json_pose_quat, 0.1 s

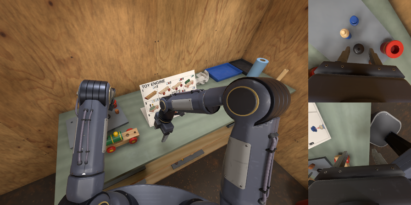R 416 7 150, -9 15 -98, -87 -50 0, 76. L 595 391 69, 8 34 -94, 97 -23 0, 58. Base. Camera 54 8 770, 69 6 -72, 9 -100 0
{"right": {"position": [0.416, 0.007, 0.150], "rotation": [0.043, -0.862, 0.499, 0.075], "gripper": 0.076}, "left": {"position": [0.595, 0.391, 0.069], "rotation": [0.108, -0.773, -0.609, -0.138], "gripper": 0.058}, "base": [0.000, 0.000, 0.000]}

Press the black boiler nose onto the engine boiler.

{"left": {"position": [0.595, 0.392, 0.064]}}
